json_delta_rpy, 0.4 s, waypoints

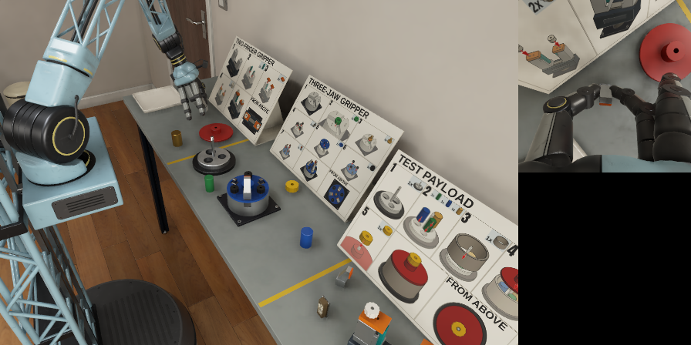R 588 462 60, 34 -24 -91, -59 -81 0, 11, tips 0 -17 175, 30 104 173, 0 17 177, -30 105 172. Camera 153 -910 784, 36 71 -61, 89 -45 0

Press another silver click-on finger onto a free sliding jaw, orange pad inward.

{"arm": {"position": {"x": -1.1, "y": 0.4, "z": 16.1}, "rotation": {"roll": 0.0, "pitch": 0.1, "yaw": 0.0}, "grip": 0.00, "thumb": {"thumb_x": 0.0, "thumb_y": 27.6, "thumb_z": -14.4}, "index": {"index_x": 0.0, "index_y": 5.4, "index_z": -3.3}, "middle": {"middle_x": 0.0, "middle_y": -43.0, "middle_z": -26.0}, "ring": {"ring_x": 0.0, "ring_y": 3.9, "ring_z": -2.9}}}
